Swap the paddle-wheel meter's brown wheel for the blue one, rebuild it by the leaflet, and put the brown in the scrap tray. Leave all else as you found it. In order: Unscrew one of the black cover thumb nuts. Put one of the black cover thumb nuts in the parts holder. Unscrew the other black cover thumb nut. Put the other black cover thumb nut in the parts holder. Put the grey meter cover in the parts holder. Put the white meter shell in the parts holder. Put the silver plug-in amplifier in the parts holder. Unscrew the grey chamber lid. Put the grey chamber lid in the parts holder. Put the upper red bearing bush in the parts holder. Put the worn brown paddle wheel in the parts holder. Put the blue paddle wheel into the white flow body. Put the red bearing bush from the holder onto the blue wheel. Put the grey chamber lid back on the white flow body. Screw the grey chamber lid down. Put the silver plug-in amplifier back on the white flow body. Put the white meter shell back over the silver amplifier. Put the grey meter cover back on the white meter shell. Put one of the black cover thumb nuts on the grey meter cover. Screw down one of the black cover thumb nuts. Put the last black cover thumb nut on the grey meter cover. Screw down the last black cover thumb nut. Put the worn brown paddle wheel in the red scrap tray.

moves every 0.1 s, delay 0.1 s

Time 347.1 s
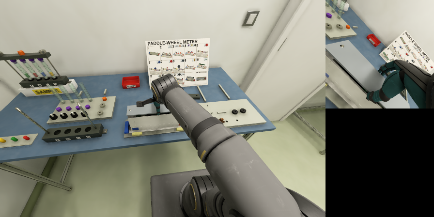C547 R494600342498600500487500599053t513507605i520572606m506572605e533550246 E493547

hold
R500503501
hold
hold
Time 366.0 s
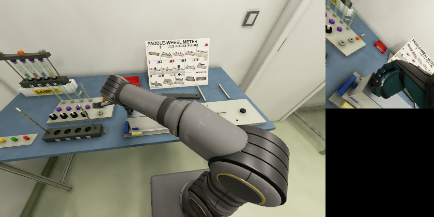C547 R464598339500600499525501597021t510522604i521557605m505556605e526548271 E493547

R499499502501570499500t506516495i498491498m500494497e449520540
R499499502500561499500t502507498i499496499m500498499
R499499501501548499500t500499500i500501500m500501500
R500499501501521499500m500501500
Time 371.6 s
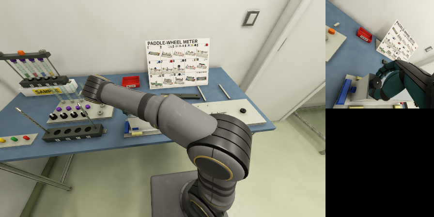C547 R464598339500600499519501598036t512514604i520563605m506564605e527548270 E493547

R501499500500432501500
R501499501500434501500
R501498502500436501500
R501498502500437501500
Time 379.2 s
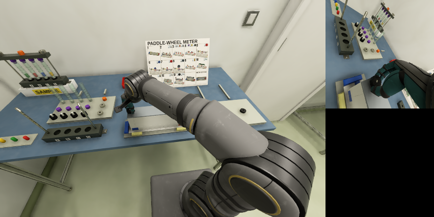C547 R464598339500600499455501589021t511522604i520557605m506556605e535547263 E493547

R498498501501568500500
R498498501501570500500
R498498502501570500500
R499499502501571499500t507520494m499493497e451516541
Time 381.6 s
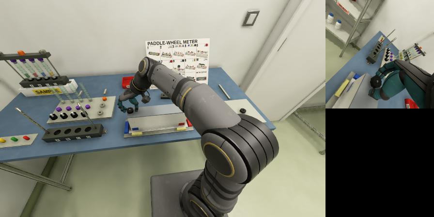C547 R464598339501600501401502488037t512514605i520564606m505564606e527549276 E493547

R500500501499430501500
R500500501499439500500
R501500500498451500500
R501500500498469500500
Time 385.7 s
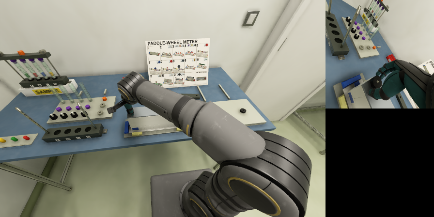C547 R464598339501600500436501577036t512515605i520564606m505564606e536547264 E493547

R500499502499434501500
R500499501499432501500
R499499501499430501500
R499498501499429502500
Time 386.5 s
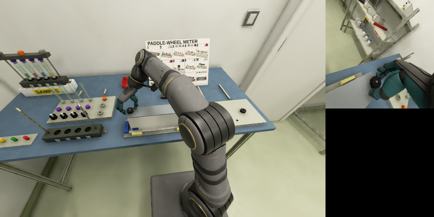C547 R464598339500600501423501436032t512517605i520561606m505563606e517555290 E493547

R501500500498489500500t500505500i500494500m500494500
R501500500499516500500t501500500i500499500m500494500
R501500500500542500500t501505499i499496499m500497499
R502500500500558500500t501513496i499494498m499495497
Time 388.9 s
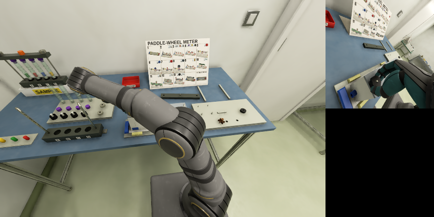C547 R464598339500600500590500544022t511522604i521557605m505556605e509556285 E493547

hold
R501500502500489500500t504512497i499493498m500496498
R501500502500476500500t501502500i500499500m500499500
R501499502500457500500t500499500i500501500m500501500
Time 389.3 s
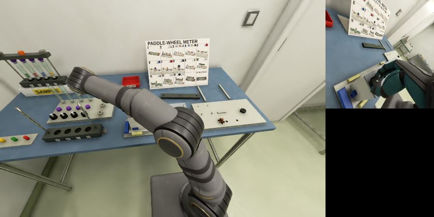C547 R464598339500600500585500553023t512521605i521558605m505556605e511555283 E493547

R501499502500443500500t499499500i500502500m500502500
R500499501500434500500t500499500i500502500m500502500
R501499500500431500500t500499500i500503500m500503500
R502499500500431500500t500495499i500505500m500505500
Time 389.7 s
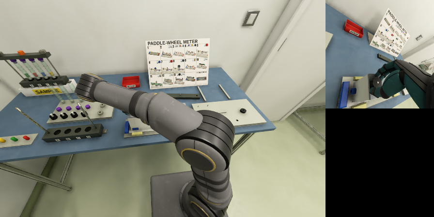C547 R464598339500600500540500592028t512519605i521559605m505559605e525548272 E493547

R502499501500431501500i500504500
R502499501500433501500t501496500
R501499501500434501500t501499500i499501500
R501499502500436501500
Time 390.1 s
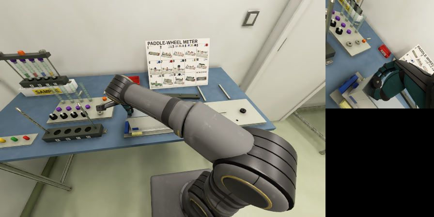C547 R464598339501600499462501592036t512514604i521564605m505563605e535547263 E493547

R501498502500436501500
R500498502500435501500
R500498502500433501500
R499499501499431502500
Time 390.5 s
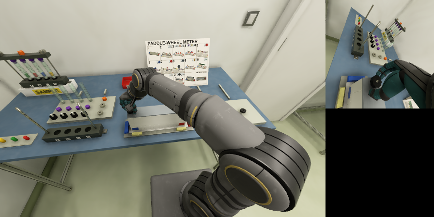C547 R464598339502600500409502541036t512514604i520564605m505563605e533547269 E493547

R499499501499430502500
R499499501499430501500
R500499501499430501500t500501500
R501500501499437500500t500505500i500495500m500495500
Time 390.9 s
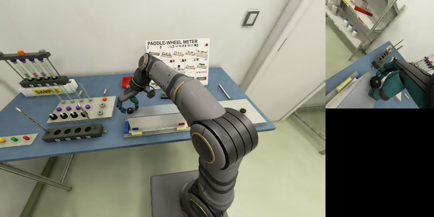C547 R464598339501600501407501463036t512514604i520564605m505563605e521552284 E493547

R501500500498448500500
R501500500498472500500t500505500m500495500
R501500500499499500500t500504500i500495500m500495500
R501500500500528500500t500504500i500501500m500495500
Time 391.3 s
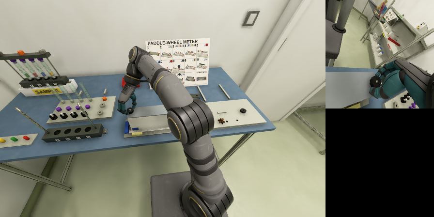C547 R464598339500600500440500420027t513519604i520560605m505558605e515558294 E493547

R501500500500550500500i500501500m501500500
R502500500500563500500i500497499m500498499
R502499500500568501500t502510498i500493499m500494498
R502499500500570501500t503517495i499490498m499490496
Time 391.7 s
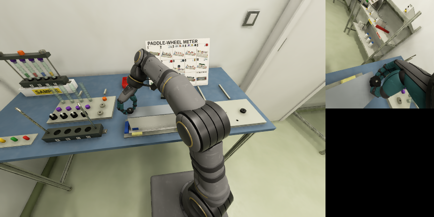C547 R464598339501600500407501464025t511520604i520559605m505558605e524550280 E493547

R501499500500570500500t504518494i499491498
R501499500500569500500t504519494i498490497m500490496
R500498500501566500500
R500498500501565501500
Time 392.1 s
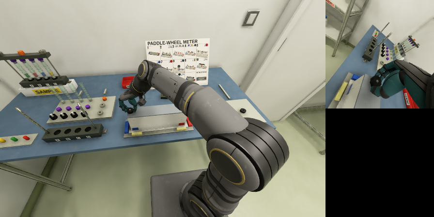C547 R464598339501600499410502543022t512522604i520558605m505556605e535547266 E493547

R500498500502564501500
R499499500501564501500
R499499500501566500500
R499498501501568500500
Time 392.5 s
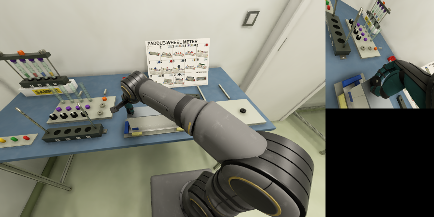C547 R464598339500600498473502596022t512522604i520558605m506556605e533547264 E493547

R499498501502570500500
R499498502502570500500
R499499502501571500500e451516540
R500499502501567499500t503513497i499494499m499494498
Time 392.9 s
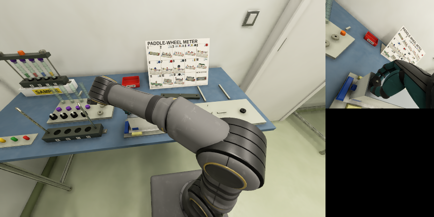C547 R464598339499600499542501591022t511522604i520557605m506556605e521550276 E493547

R500499501500556499500t501503500i500499500m500499500
R500499501501538499500t500499500i500501500m500501500
R501499501500511500500t501499500i500502500m501501500
R501499501500484500500t501499500i500503500m500502500
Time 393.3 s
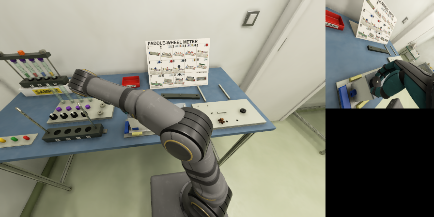C547 R464598339500600500586500550025t510520605i520558605m505557605e510555283 E493547

R501499501500459500500t501498500i500503500m500502500
R501499501500442500500t501495500i500505500m500506500
R501499500500434500500t501495500i500503500
R501499500500431500500t501497500
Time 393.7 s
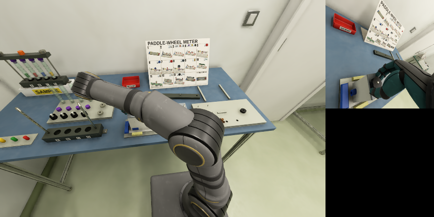C547 R464598339500600499546501589034t512515605i520563605m505562605e522549275 E493547

R501499500500430500500t501499500
R501499500500431501500
R502499501500433501500
R501499501500435501500
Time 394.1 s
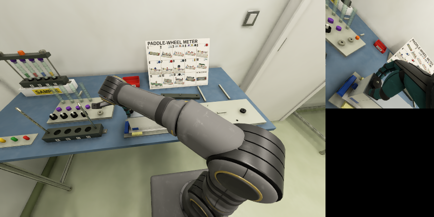C547 R464598339501600499467502594036t512514605i520563605m506564605e534547264 E493547

R501499502500436501500
R501498502500437502500
R500498502500435502500
R500498502500433502500
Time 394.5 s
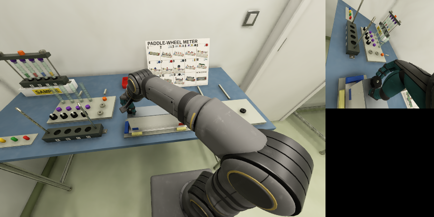C547 R464598339502600500416502555036t513514605i520563605m506564605e535547267 E493547

R499499501499431501500
R499499502499430501500
R499499501499430501500
R500500501499430501500
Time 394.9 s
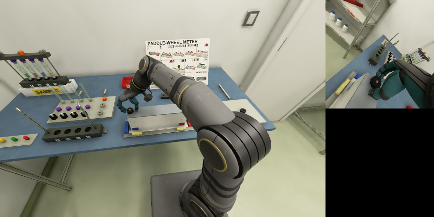C547 R464598339501600501402502478036t513514605i520563605m506564605e524550281 E493547

R501500500498439501500
R501500500498451500500
R501500500498469500500
R501500500
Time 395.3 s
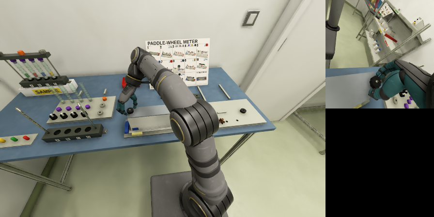C547 R464598339500600500438501421036t513514605i520563605m506564605e515558294 E493547

hold
hold
hold
R501499500500511500500t500505500i500496500m500495500e502494490
R501499500500524500500t500506500
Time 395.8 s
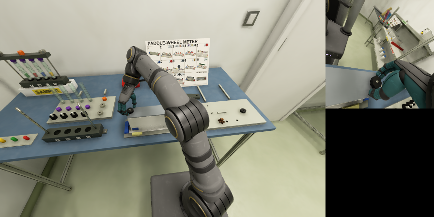C547 R464598339500600500445500417036t513514605i520563605m506564605e514559295 E493547

R501499500501543500500i500496500m500495500
R501499500501557500500t500505500i500496500m500495500
R501499500500566500500t500504500i500496500m500495500
R501499500500568501500t500499500i500501500m500494500
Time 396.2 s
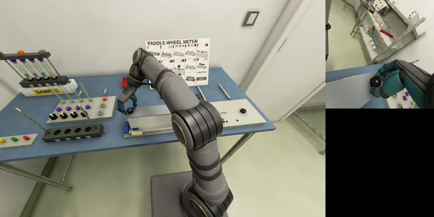C547 R464598339501600500411501454026t512520605i520559605m506558606e522551282 E493547

R502499501500569501500t501504499i500499500m500498499
R502499501501569500500t503512497i499496499m499495498
R502499500501567500500t503520494i499491498m499492496
R500499500501565500500m499490496
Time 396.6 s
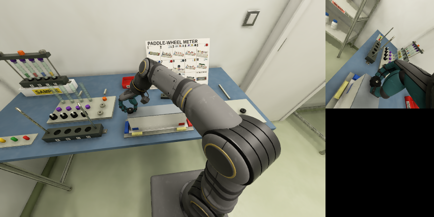C547 R464598339501600499406501533024t512522604i520558605m505557606e534547268 E493547

R500499500501563500500t502518495i499490497m500490496
R499499500501563500500
R499499501501565500500t503518495
R499499501501567500500
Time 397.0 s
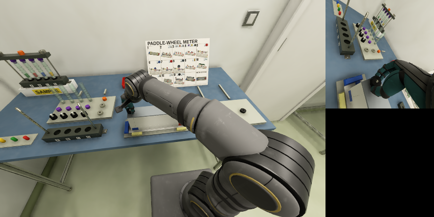C547 R464598339500600498453502588022t511522604i520557605m506557605e535547264 E493547

R500498501502569499500
R500498502502570499500
R500498502501570499500
R500499502501570499500t505519494
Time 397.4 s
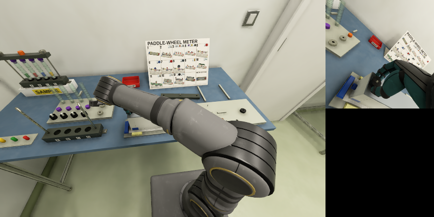C547 R464598339499600499531501595022t510522604i520557605m506556605e523549273 E493547

R500499502500563499500
R500499502501552499500
R500499501500534499500
R500499501500518499500
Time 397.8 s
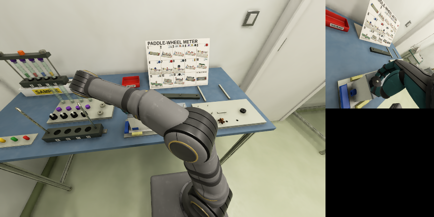C547 R464598339499600500585501552022t511522604i520557605m506556605e510555284 E493547

R501499501
Rt506519494
hold
Rt506518495
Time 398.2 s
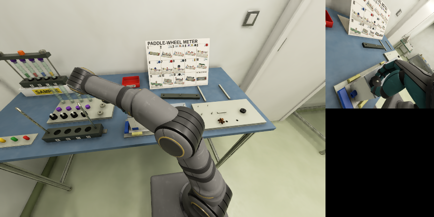C547 R464598339500600500590500544022t511522604i520557605m506556605e509556285 E493547

Rt502509498i499496499m500495498
Rt499500500i500499500m500501500
Rt499499500i500501500
Rt500499500i500502500m500502500
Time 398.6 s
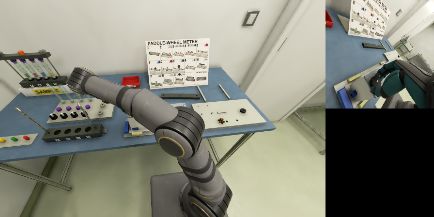C547 R464598339500600500590500544025t510520604i520558605m506558605e509556285 E493547

Rt501499500i500503500m500502500
Rt501497500i500504500m500503500
Rt502495500i500504500m500505500
Rt502495500
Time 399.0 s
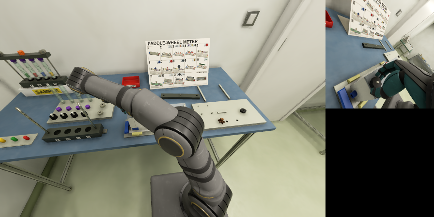C547 R464598339500600500590500544030t511518604i520561605m506560605e509556285 E493547

Rt501497500
Rt501499500
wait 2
R501499501500490500500
R501499501500478500500
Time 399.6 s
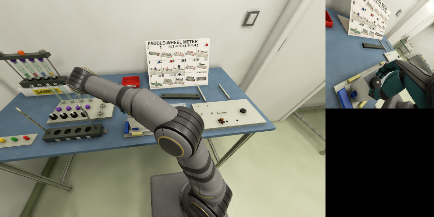C547 R464598339500600500590500544036t513514604i520563605m506564605e509556285 E493547

R501499501500461500500
R501499500500450501500
R501499500500443501500
R502499500500441500500
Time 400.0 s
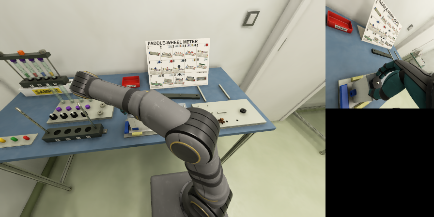C547 R464598339500600500562500579036t513514604i520563605m506564605e520550276 E493547

R501499500500440500500
R501499500500439500500
R501499500500439501500
R501499501500441501500t500503500i500498500m500497500
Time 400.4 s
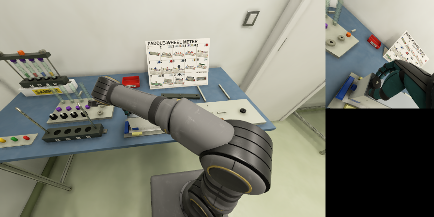C547 R464598339501600499495501600036t513514604i520563605m506564605e532547265 E493547

R501499502500447501500t500505500i500496500m500495500
R501499502500456501500t500505500i500496500m500495500
R500499502500471501500t500505500i500496500m500495500
R500499501500488501500t500504500i500496500m500495500
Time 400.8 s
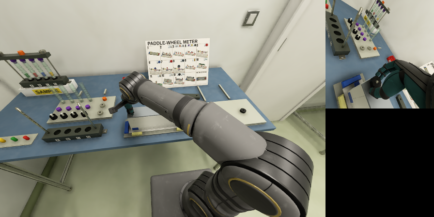C547 R464598339501600500439500579028t513519604i520560605m506559605e536547263 E493547

R500499501500506501500t500499500i500496500m500495500
R501499501500522500500i500496501m500499500
R501500500499538500500t500504499i499500500m500498499
R501500500499550500500t501513498i499496499m499495498
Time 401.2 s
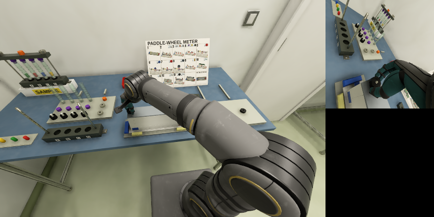C547 R464598339500600500445500584026t513518605i520557606m506557606e535547263 E493547

R501500501500557500500t502519495i499493497m499491496
R501499501501560500500t502519495i499491497m499489496
R500499501501561500500t502519494i499490497m500489496
R500499501501561500500
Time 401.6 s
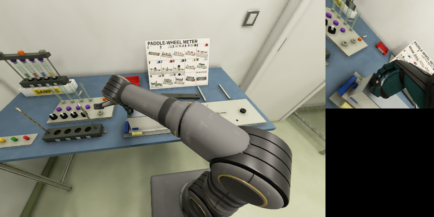C547 R464598339500600499517501599022t512521604i520557605m505556605e528548269 E493547

R500499502501561499500e458514535
R500499501500559499500
R500499501500554499500
R501499501500545499500t505520494i498493498
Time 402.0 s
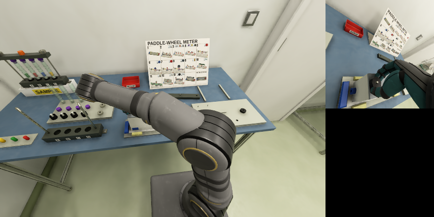C547 R464598339500600500571500571022t510521604i520556605m506556605e514553281 E493547

R501499501500529499500
R501499501500515500500
hold
hold
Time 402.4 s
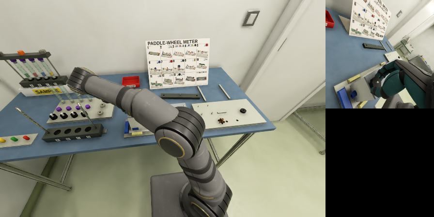C547 R464598339500600500590500544022t510521604i519556605m506556605e509556285 E493547

hold
Rt505515496i500494498m499492497
Rt502505499i500498499m500497499
Rt500499500i500501500m500501500
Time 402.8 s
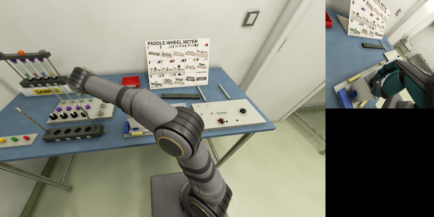C547 R464598339500600500590500543023t511521604i520556605m505556605e509556285 E493547

Rt500499500
Rt500499500i500502500m500502500
Rt500498500i500503500m500502500
Rt501495500i500506500m500507500
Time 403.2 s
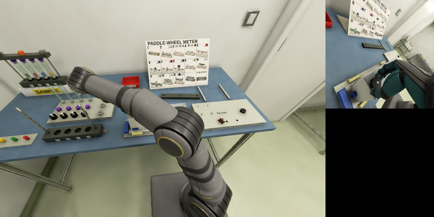C547 R464598339500600500590500543027t510518604i520558605m506558606e509556285 E493547

R501500500t502495500
Rt502498500m500504499
hold
hold
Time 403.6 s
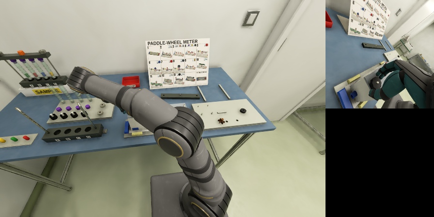C547 R464598339500600500590500543036t512515604i520563605m506564605e509556285 E493547

hold
R501500501500489500500
R501500501500477500500
R501499500500461500500
R501499500500450500500
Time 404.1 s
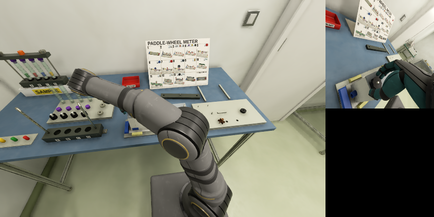C547 R464598339500600500579500562036t512515604i520563605m506564605e513553281 E493547

R501499500500443500500
R501499500500440500500
R502499500500440500500
R502499501500440501500
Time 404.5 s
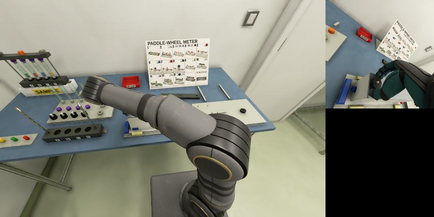C547 R464598339501600500521500598036t512515604i520563605m506564605e527548270 E493547

R502499501500440501500
R501499501500441501500t501504500i500498500m500498500
R501498501500447501500t501506500i500496500m500496500
R500498502500456501500
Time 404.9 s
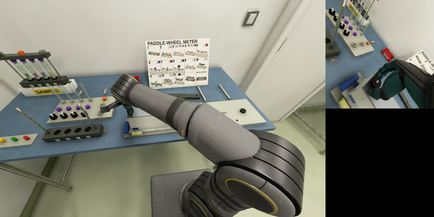C547 R464598339501600500454501589032t513517604i520562605m506562605e535547263 E493547

R500498502500472501500t500505500i500496500m500496500
R500499502500488501500t500504500i500496500m500496500
R501499501500506501500t500499500i500496500m500496500
R501500501500521500500i500496501m500496501
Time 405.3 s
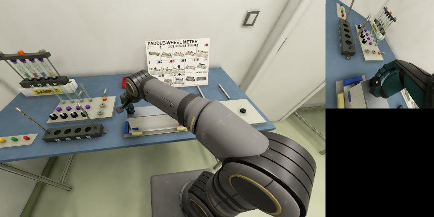C547 R464598339500600500436500577026t513519605i520558605m506558605e536547263 E493547

R501500501499537500500t499501499i500501500m500501500
R501500501499550500500t500509498i500498499m500498499
R501500501500557500500t501516496i499494497m499494497
R500499501501560500500t503520495i499491498m499491497
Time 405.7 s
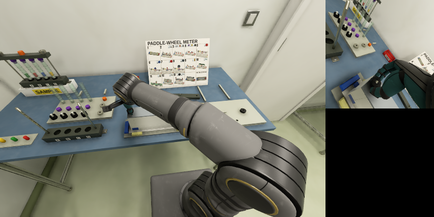C547 R464598339500600499481501598024t511520604i520557605m506558605e533547265 E493547

R500499501501561499500i499491498
R500499502501561500500
R500499502501561499500t505519495
R501499502500560499500
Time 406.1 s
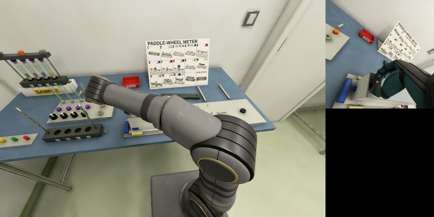C547 R464598339499600500550501587022t510521604i521556605m505556605e522549276 E493547

R501500501500554499500
R501500501500545499500
R501500501500529500500t508519495m500492497
R501499501500515500500
